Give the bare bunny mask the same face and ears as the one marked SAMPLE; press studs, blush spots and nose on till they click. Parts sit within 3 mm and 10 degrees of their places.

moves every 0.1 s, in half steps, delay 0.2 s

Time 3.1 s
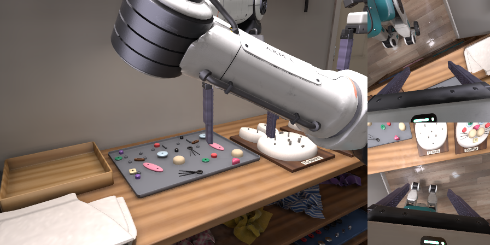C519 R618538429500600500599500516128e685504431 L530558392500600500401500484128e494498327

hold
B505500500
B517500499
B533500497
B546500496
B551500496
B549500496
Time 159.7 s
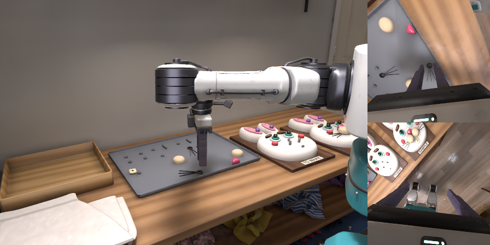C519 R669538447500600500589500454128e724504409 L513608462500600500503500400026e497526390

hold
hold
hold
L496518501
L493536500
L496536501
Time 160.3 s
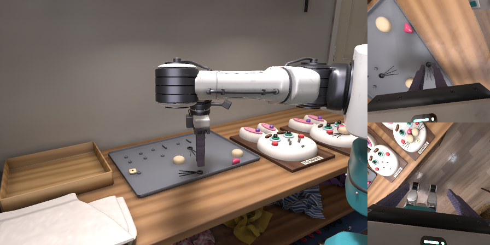C519 R670538447500600500589500454128e724504409 L512609462500600500503500400026e497526390

L498528501
L500518500500498500500
L500510500
hold
L500502500
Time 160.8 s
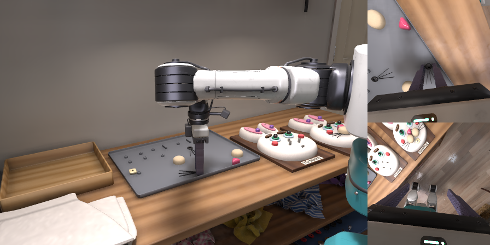C519 R669538447500600500589500454128e724504409 L512616462500600500504500400026e496527392

L500500500500500500495
L500500500
hold
L500500500500500500505
L500500500500500500490
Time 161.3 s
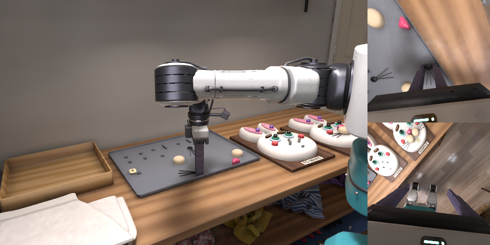C519 R670538447500600500589500454128e724504409 L512616462500600500504500400021e496527392

hold
hold
hold
L500474500e502504492
L503446501e502500482
L515424504500494500500e502492492
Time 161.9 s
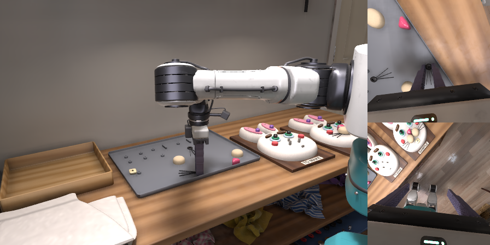C519 R669538447500600500589500454128e724504409 L512612462500600500504500400020e496527391

L530416509500488500500e500490507
L557434517499486498500
L581460525499488498500
L595484531498488501500
L599498530500486500500
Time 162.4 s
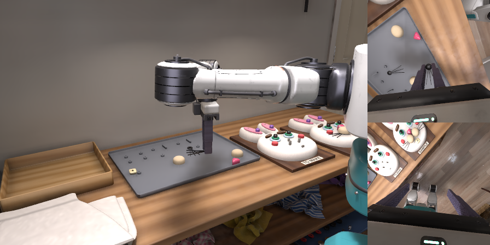C519 R669538447500600500589500454128e724504409 L523596466500600500513500401020e496525396

L599504530501486497500e499514589
L599504530501486497500
L600502532499486498500
L600502532500486500500
L599504530502486499500
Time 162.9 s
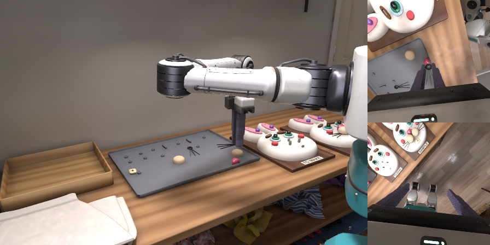C519 R669538447500600500589500454128e724505409 L554596475499600499527500404020e496528424

L599504530502486499500
L598504531501486497500
L598504531501486497500e562516598
L599502530502488499500e571512592
L596502530502488499500e573514581
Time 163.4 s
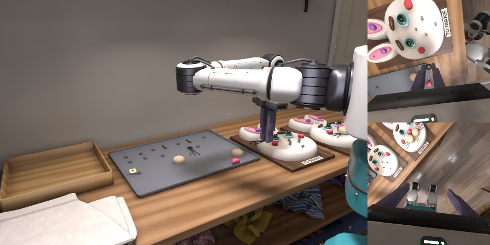C519 R669538447500600500589500454128e724504409 L581597484500600499540500408020e510534453

L581502525502488499500e569512565
L561502520502492499500
L534500511502496499500
hold
hold
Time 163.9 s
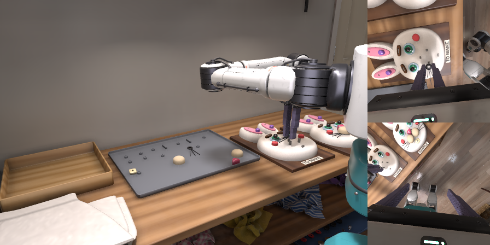C519 R670538447500600500589500454128e724504409 L598598489499600500547500412020e526536469

hold
L500510500
L500518500
L500518500
L500514500
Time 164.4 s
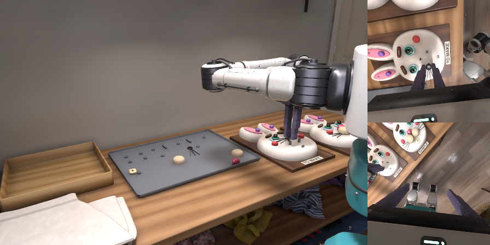C519 R669538447500600500589500454128e724504409 L598600489500600500547500412020e525537469

L500514500
L500518500
L500520500
L500518500
hold
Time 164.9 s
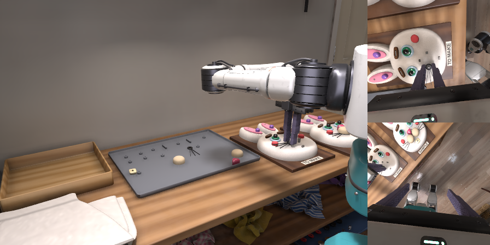C519 R669538447500600500589500454128e724504409 L598605489500600500547500412020e525538469

hold
L500502500499500498515
L500502500499500498509
hold
hold
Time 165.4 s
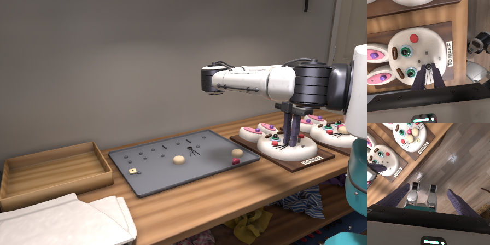C519 R669538447500600500589500454128e724504409 L598606489500600500547500412020e525538469

hold
hold
hold
hold
L500472500
L493444500500504500500
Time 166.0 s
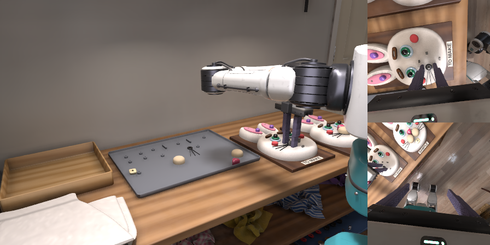C519 R670538447500600500589500454128e724504409 L598606489500600500547500412029e525539469

L461446509501518502500
L428466519501532502500
L410486524500536500500
L401500525498538501500
L401504525498538501500
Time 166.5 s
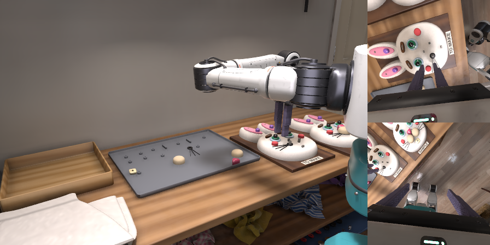C519 R669538447500600500589500454128e724504409 L581595493500600500525500403029e516535461

L402506526500538500504
L401508525500538500500
L401510525501538502500
L404514525501538502497
L404520525501538502500
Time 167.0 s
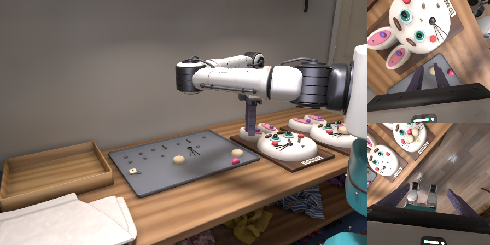C519 R669538447500600500589500454128e724504409 L557597499501600500492500400033e504532445

L404520525501538502500
L403520524501538502500
L403520524501538502500
L404520525501538502500
L404520525501538502500e497504495
